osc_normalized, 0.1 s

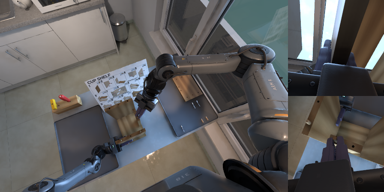R 326 -46 335, -34 55 -76, 86 50 -2, 6. L 247 59 127, 0 -100 2, 100 0 0, 20. Base. Camera 209 -21 963, 30 -13 -94, -40 -92 0

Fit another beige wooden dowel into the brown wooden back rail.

[0.005, -0.007, -0.009, 0.000, 0.000, 0.000, 0.89, 0.000, 0.000, 0.000, 0.000, 0.000, 0.000, 1.00, 0.000, 0.000, 0.000]
